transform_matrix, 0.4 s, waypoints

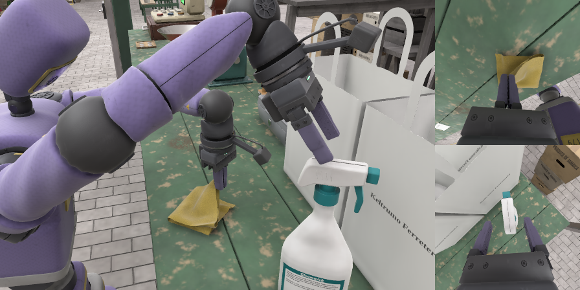R 489 -283 296, 46 -35 -82, -60 -80 0, 56. L 410 -37 78, 4 2 -100, -79 -61 -5, 1. Camera 266 -626 509, 20 85 -49, 97 -24 -2
right matrix: 0.654 -0.602 0.458 0.489 -0.493 -0.798 -0.346 -0.283 0.574 0.001 -0.819 0.296; gripper: 0.056
left matrix: 0.610 -0.791 0.040 0.410 -0.792 -0.609 0.024 -0.037 0.005 -0.047 -0.999 0.078; gripper: 0.001

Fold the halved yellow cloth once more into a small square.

right matrix: 0.654 -0.602 0.457 0.489 -0.493 -0.798 -0.346 -0.283 0.574 0.001 -0.819 0.295
left matrix: 0.637 -0.770 0.036 0.412 -0.771 -0.637 0.028 -0.038 0.002 -0.046 -0.999 0.074; gripper: 0.003
